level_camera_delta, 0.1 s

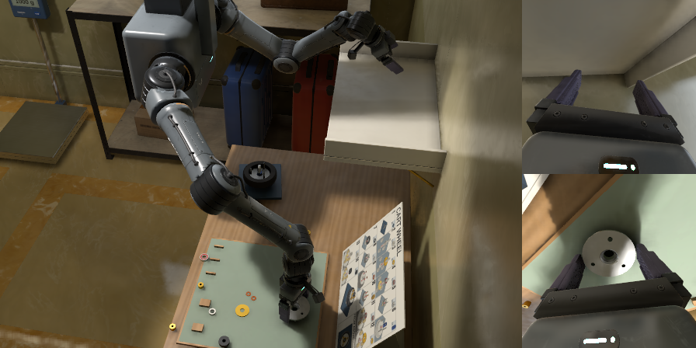R 76 1426 937, 0 100 0, -59 0 -81, 94. L 425 997 1600, 65 71 27, -5 -31 95, 94. Base. Camera 1459, -1 69 73, 100 2 0

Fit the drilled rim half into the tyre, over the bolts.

R500500500500500500485 L500500500 B500500500
